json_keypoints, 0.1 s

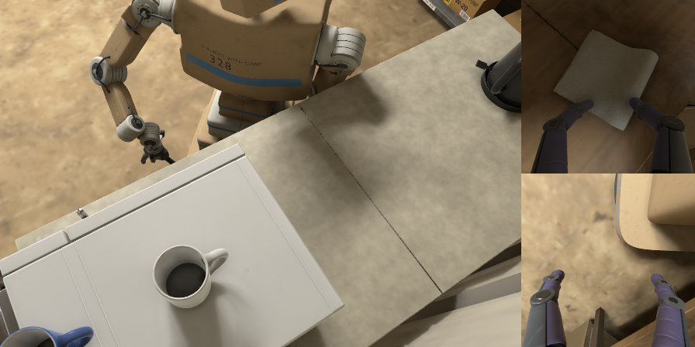R 263 -281 390, 0 0 -100, 0 100 0, 126, tips 0 -74 146, 0 74 147. L 272 330 305, 50 0 -87, 0 -100 0, 53, tips 0 40 147, 0 -29 147. Camera 892 197 1837, -43 -6 -90, -24 97 5
{"right": {"points": [262.9, -280.9, 509.7, 262.7, -353.9, 389.7, 262.7, -207.8, 389.8], "thumb": [0.0, -74.4, 146.1], "index": [0.0, 73.6, 146.7]}, "left": {"points": [212.7, 330.3, 408.8, 272.2, 293.7, 304.7, 272.3, 366.3, 304.6], "thumb": [0.0, 39.8, 146.5], "index": [0.0, -29.4, 147.1]}}

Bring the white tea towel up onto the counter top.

{"right": {"points": [262.8, -280.8, 509.7, 262.7, -353.8, 389.7, 262.6, -207.7, 389.7]}, "left": {"points": [212.8, 330.3, 408.8, 272.3, 300.5, 304.7, 272.4, 359.5, 304.6], "thumb": [0.0, 27.8, 146.5], "index": [0.0, -26.5, 147.0]}}
